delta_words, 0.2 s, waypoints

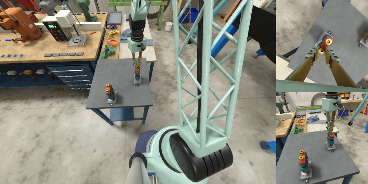R -7 597 650, 0 100 0, -87 0 -50, 25. Camera 793, 0 86 51, 100 0 0

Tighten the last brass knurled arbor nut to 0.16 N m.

R up 1 tipaway 0 close 25
